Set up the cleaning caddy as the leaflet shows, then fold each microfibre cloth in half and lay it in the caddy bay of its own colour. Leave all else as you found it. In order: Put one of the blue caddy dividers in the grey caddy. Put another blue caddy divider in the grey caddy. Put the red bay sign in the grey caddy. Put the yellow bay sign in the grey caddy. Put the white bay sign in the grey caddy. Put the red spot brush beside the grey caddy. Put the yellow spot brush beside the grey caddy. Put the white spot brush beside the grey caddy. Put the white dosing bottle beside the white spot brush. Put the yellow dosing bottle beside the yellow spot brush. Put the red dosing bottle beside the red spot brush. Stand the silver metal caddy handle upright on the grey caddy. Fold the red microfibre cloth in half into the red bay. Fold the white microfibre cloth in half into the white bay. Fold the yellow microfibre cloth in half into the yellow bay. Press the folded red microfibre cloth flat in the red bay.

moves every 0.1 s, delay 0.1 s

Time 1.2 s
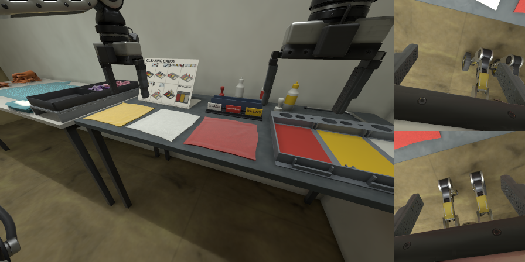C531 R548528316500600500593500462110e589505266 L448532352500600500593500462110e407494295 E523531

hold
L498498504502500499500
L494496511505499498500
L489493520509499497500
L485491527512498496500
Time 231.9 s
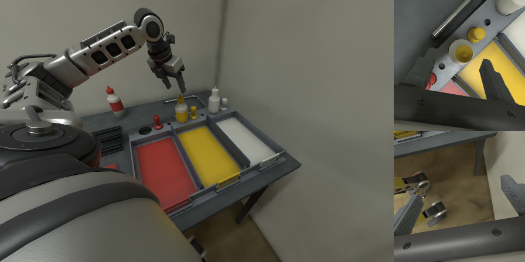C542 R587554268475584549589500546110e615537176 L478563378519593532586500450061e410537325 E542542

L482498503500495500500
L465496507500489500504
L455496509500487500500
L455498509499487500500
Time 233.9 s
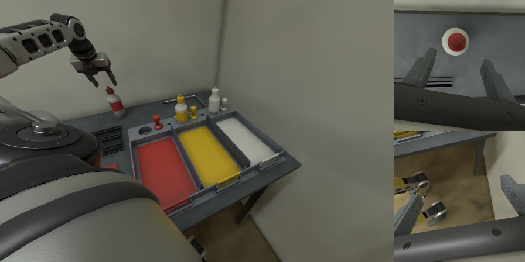C542 R587554268475584549589500546110e615537176 L398566395492594533597500523063e396524306 E542542

hold
hold
L497509506
L493517512
L494520513
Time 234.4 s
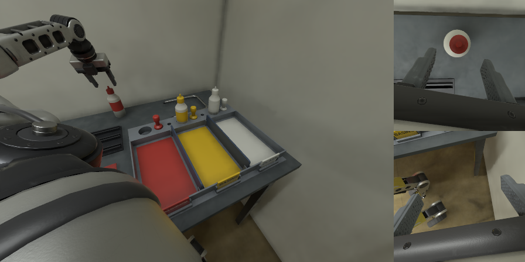C542 R587554268475584549589500546110e614537176 L396567397491594534597500524063e396525307 E542542

L497517509
L498513506
L499509504500500500487
L499506503
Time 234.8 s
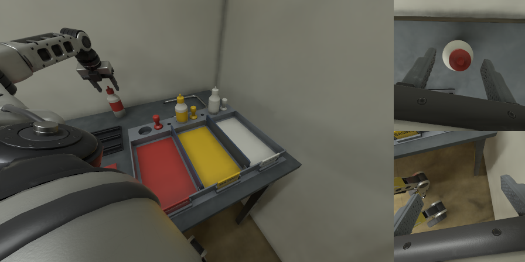C542 R587554268475584549589500546110e615537176 L395574401491594533597500524063e398527310 E542542

L500504502
hold
L500501500
L500500500500500500478
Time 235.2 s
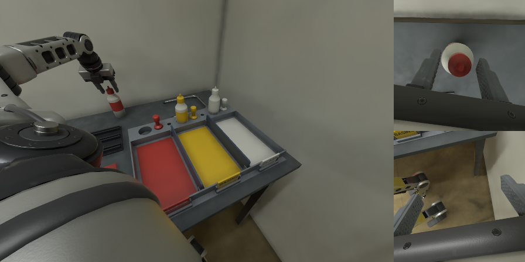C542 R587554268475584549589500546110e615537176 L394577402491594533597500524050e398528311 E542542

L500500500
hold
L500501500
L500501500500500500490
